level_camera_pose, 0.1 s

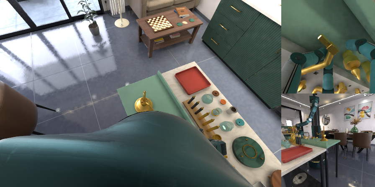R 364 913 43, 6 97 -23, 60 -21 -77, 26, tips 0 -9 153, 38 22 152, -10 6 154. Base. Camera 1700, 0 89 46, 100 0 0
R591728261506597477560479423026t500500500i500500500m500500500 B500500500

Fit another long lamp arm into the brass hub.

R591727261504598482559483421025t500498501i501500500m503499499
